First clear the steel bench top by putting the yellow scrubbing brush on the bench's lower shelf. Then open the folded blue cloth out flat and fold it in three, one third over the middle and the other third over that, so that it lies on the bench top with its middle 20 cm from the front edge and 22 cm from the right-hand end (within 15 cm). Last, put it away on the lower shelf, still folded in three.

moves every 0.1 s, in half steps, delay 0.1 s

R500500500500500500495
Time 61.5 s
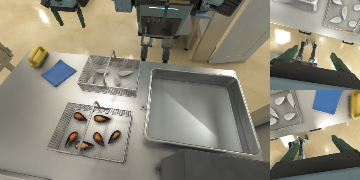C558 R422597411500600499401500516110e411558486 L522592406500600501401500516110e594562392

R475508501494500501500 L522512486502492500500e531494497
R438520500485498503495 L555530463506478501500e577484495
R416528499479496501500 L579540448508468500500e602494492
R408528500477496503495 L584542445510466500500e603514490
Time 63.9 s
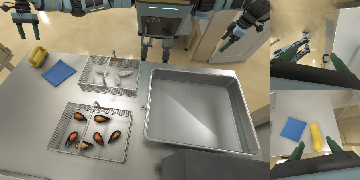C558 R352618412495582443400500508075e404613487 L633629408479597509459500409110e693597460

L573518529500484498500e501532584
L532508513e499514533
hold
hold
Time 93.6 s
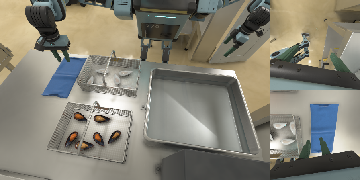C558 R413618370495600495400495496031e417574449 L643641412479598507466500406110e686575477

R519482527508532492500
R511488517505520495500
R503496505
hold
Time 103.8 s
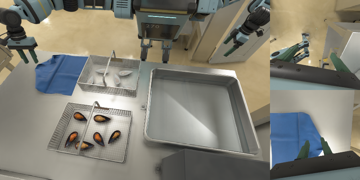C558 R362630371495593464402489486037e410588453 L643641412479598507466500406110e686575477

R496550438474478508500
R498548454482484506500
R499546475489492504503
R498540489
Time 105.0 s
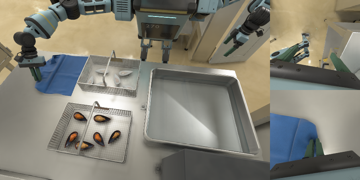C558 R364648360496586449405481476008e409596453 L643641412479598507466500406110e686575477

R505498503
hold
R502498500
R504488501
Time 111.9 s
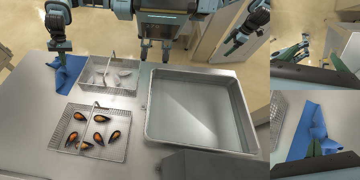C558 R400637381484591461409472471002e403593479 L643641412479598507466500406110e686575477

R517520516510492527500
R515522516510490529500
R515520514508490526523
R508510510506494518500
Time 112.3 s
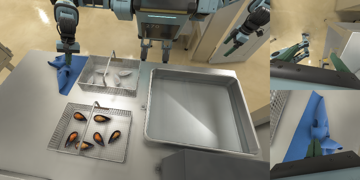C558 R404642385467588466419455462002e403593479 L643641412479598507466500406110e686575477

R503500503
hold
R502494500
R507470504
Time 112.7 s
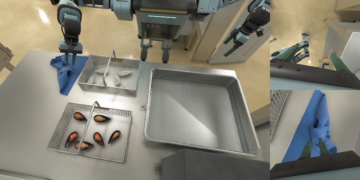C558 R405641385464587467421453461025e403593478 L643641412479598507466500406110e686575477

R511444507500502498507e502492500
R503438503501506494500e504486493
R489450495504514491514e505478485
R476462488505522485500
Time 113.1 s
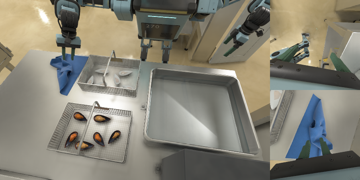C558 R406631386466588468418455463038e404591478 L643641412479598507466500406110e686575477

R468472487509528479514
R464476486507530477500
R462478485507530477514
R461478483507530477500
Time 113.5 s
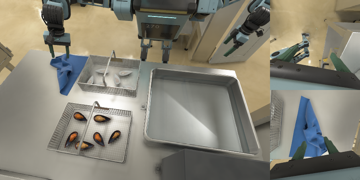C558 R398624383476595481406473481072e406583470 L643641412479598507466500406110e686575477

R459478482509530477514
R461476483509530479500
R461476483507530479514
R461476483507530479500
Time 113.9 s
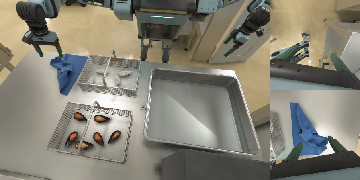C558 R390619379490599490400490502100e411578459 L643641412479598507466500406110e686575477

R463478483507528479500
R476486488505518487500
hold
hold
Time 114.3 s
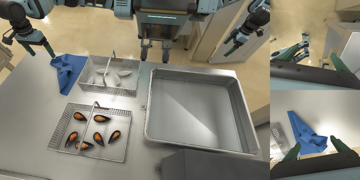C558 R385616377500600495401501515100e416577448 L643641412479598507466500406110e686575477

hold
R507508495500484502491
R514516493502470502482
R516520493502464500500
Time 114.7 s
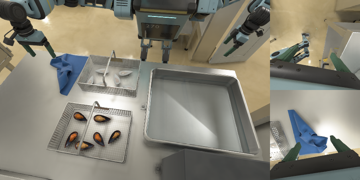C558 R386617376499600495400500507092e416577449 L643641412479598507466500406110e686575477

R516520493502464500488
R514520491502464500500
R516520491502464500491
R516520491502462500500
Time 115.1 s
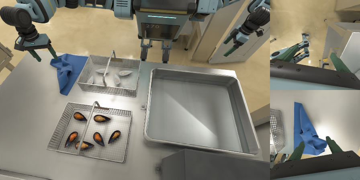C558 R389622374500600496402499480066e415579448 L643641412479598507466500406110e686575477

R516520493502462500491
R516518493502464500500
R516518493502464500491
R516518491502464500500
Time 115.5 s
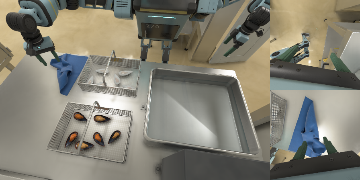C558 R393626373500600498411499454048e415580447 L643641412479598507466500406110e686575477

R516520491502464500491
R514520491502464500500
R514518493502466500500
R509512496500478500500
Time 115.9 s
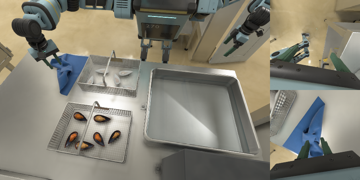C558 R396630371500600500429500430037e416582446 L643641412479598507466500406110e686575477

R504504499500492500500
hold
hold
R500502500500516500500
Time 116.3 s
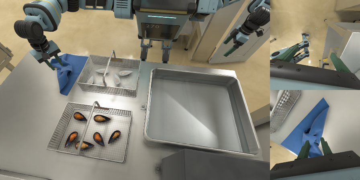C558 R397631371500600500431500427037e416582446 L643641412479598507466500406110e686575477

R500502500500532500503
R500502500500540500500
R500504500500540500500
R500504500500538500500
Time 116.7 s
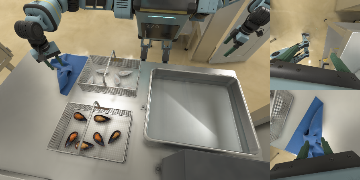C558 R397632371500600500415500448040e416581446 L643641412479598507466500406110e686575477

R500504500500538500500
R500504500500538500500
R500504502500538500503
R500502502500538500500
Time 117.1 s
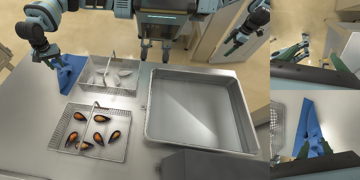C558 R397632371500600500403500474042e416581446 L643641412479598507466500406110e686575477

R498502500500538500500
R500504500500538500500
R500504500500538500500
R500504500500538500500
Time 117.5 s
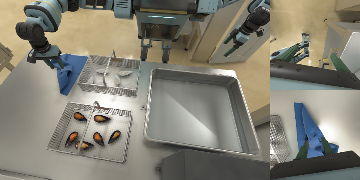C558 R397633371500600500400500499043e416581446 L643641412479598507466500406110e686575477

R500504500500536500500
R500504500500536500503
R500502500500538500500
R500502500500538500500e497506503
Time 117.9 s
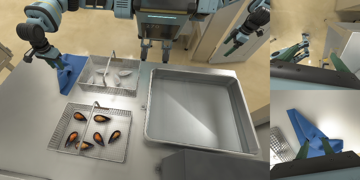C558 R397634371500600500405500530046e416581446 L643641412479598507466500406110e686575477

R500504502500538500500
R500506502500538500500
R500504500500538500500
R500502500500538500500
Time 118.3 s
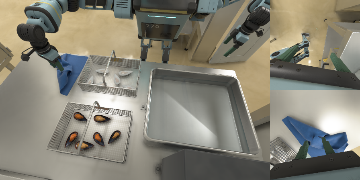C558 R396635371500600500415500553046e415581446 L643641412479598507466500406110e686575477

R500504500500536500503
R500502500500522500500
hold
R500500500
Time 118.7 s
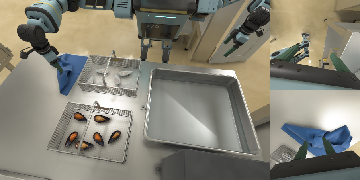C558 R396635371500600500428500569049e416581446 L643641412479598507466500406110e686575477

hold
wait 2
R505502505500484500497
R510502508500470500495
R510502508498464500500
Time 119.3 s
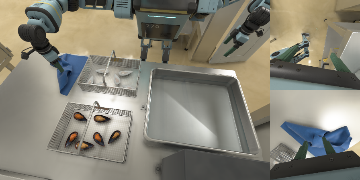C558 R397636372500600500423500563044e415581446 L643641412479598507466500406110e686575477

R510504508500464500500
R510504508500464500500
R512504509500464500496
R512504511500464500500
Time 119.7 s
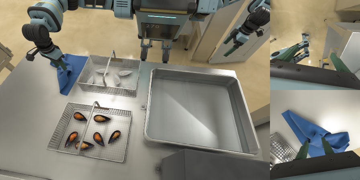C558 R400636374500600499407500537040e413581450 L643641412479598507466500406110e686575477

R512502509500464500500
R510502508500464500500
R510504508500464500496
R510504508500464498500
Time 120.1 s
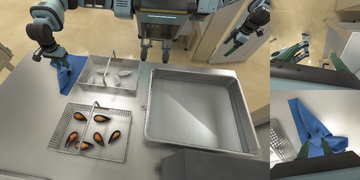C558 R402637376499600499401500514036e412582452 L643641412479598507466500406110e686575477

R512504509500464498500
R512504509500464500500
R510504508500464500496
R508506508500464500500
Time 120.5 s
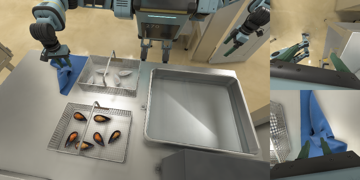C558 R404638378500600499401500487032e411582455 L643641412479598507466500406110e686575477

R506510508500468500500
R505520505500480500500
R505532503
R503540503
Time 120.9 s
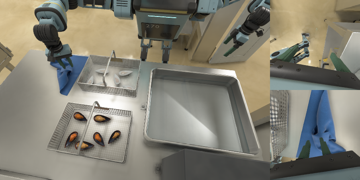C558 R406641379500600499405500468032e410584456 L643641412479598507466500406110e686575477

R500538502
R500522500
hold
hold
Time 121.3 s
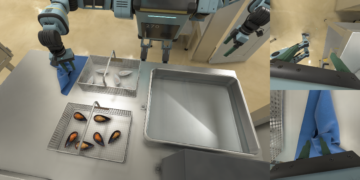C558 R406647379500600499405500469032e409586456 L643641412479598507466500406110e686575477

R500500500500500500489
hold
hold
hold
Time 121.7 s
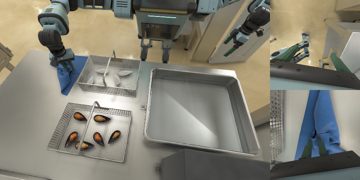C558 R406647379500600499405500469021e409586456 L643641412479598507466500406110e686575477

R500500500500500500490
hold
R500500500500500500497
hold
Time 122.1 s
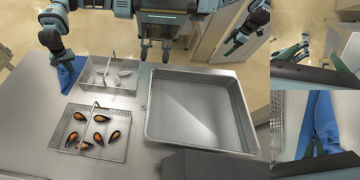C558 R406647379500600499405500469006e409586456 L643641412479598507466500406110e686575477

R500500500500500500495
hold
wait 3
R498490500
R495482497
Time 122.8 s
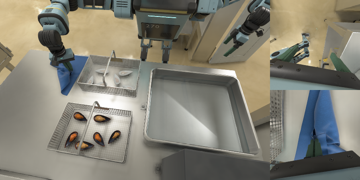C558 R406647379500600499405500469002e409586456 L643641412479598507466500406110e686575477

R493476496
R495478497
R496486499
hold
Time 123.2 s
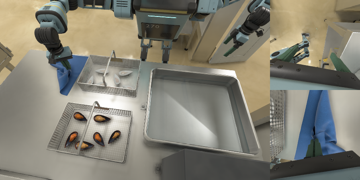C558 R405643378500600499405500469002e410584456 L643641412479598507466500406110e686575477

hold
R500500500
R498498498500500502500
R484484490491502512500
R469470481482504525500
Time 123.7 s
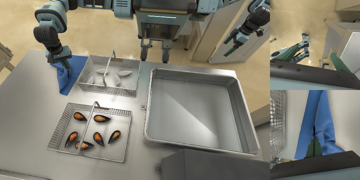C558 R404642378499600499405498469002e410584456 L643641412479598507466500406110e686575477

R458468476479504530500
R453474473479504530500 L500500500
R443484469481504529500e497506503
R436492467481504529500e498506498
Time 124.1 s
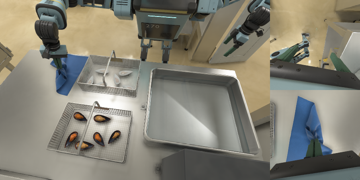C558 R395635373478596484407474474002e410582459 L643641412479598507466500406110e686575477

R430502466484502527500e502504492
R430502464484500525500e503506488
R432506464484502525500
R438506467485502523500
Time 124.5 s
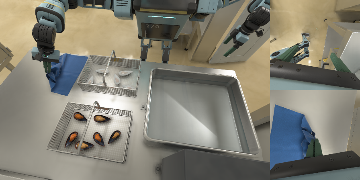C558 R378636364458586473414452481002e410584456 L643641412479598507466500406110e686575477

R460504479490500516500
hold
hold
hold
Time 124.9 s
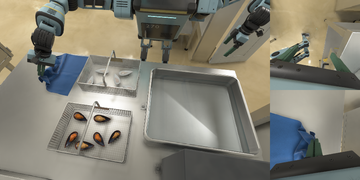C558 R373636362452582469418445483002e410585455 L643641412479598507466500406110e686575477

hold
R517504514503502486500
R533508528506502473500
R536512531507500469500
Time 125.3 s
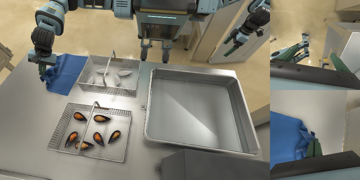C558 R377637364459587471413454483002e410585457 L643641412479598507466500406110e686575477

R531516527509500467500
R526518522509502467500
R520522519509502467500
R516524518509500469500
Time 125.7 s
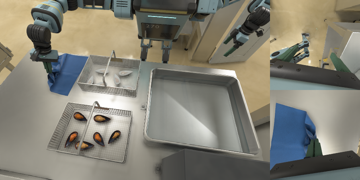C558 R382640369478595476405473481002e409586458 L643641412479598507466500406110e686575477

R513520515507500471500
R508512510504500480500
hold
hold
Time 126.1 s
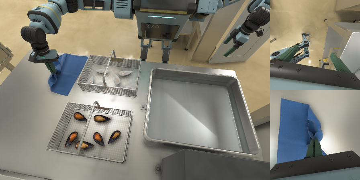C558 R384644372495598480402491480002e409588457 L643641412479598507466500406110e686575477

hold
R504498501
R521494505
R543488510
R554490514505500497500
